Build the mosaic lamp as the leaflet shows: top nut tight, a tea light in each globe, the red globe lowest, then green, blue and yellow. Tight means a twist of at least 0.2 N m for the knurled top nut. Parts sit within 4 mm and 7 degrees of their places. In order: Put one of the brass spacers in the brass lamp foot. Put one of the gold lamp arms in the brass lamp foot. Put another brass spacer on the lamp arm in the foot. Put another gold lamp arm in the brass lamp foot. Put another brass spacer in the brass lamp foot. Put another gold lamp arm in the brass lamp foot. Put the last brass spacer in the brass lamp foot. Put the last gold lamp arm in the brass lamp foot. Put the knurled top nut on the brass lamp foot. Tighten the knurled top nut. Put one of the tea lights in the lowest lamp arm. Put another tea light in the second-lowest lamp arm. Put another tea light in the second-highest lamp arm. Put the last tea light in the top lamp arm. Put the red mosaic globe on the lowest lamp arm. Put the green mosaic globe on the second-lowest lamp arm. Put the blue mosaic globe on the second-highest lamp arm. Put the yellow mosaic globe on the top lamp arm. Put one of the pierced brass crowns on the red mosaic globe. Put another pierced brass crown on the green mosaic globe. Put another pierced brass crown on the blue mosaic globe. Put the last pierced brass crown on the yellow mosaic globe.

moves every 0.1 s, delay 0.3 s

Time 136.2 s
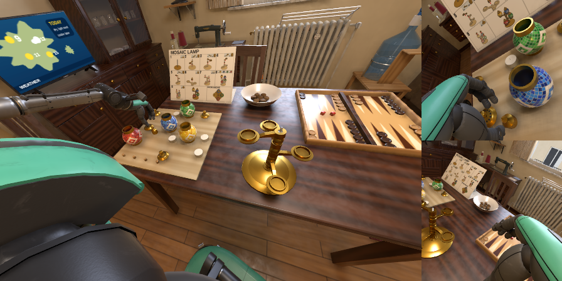C546 R609533283464592513489481598096t515488623i521606624m504606625r487607622l472604602e616540185 L416597384500600500490500400037t515479624i524428625m506428625r490460566l479461560e387520284 E535537

hold
L499509500
L499518500
L500522500
L500520500
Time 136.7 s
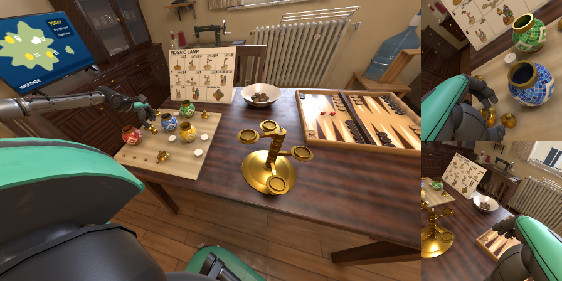C546 R609533283464592513489481598096t515488623i521606624m504606625r487607622l472604602e616540185 L416599384500600500490500400037t515479624i524428625m506428625r490460566l479461560e387521285 E535537

L500519500
L500517500
L500511499
hold
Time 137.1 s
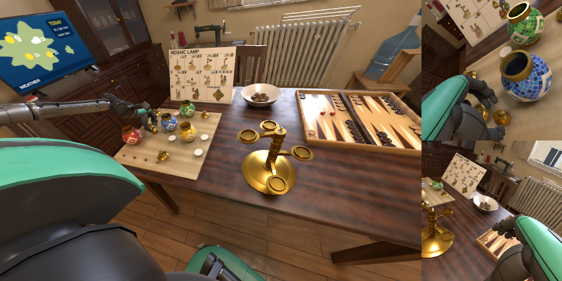C546 R609533283464592513489481598096t515488623i521606624m504606625r487607622l472604602e616540185 L416607384500600500490500400037t515479624i524428625m506428625r490460566l479461560e388523288 E535537

hold
hold
hold
hold
